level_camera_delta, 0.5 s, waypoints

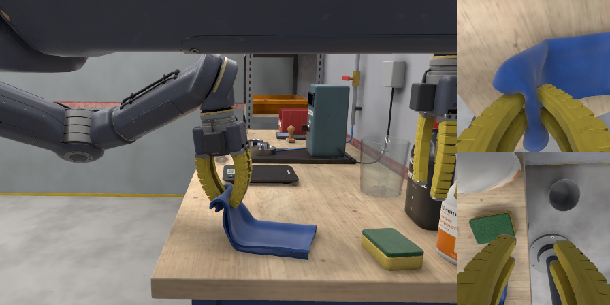R 297 158 488, 0 100 0, -16 0 -99, 45. L 2 247 663, 13 99 -4, 95 -14 -28, 6. Camera 1217, 0 22 98, 100 0 0

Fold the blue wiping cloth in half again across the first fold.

R500500500500500500499 L528489492502500505498
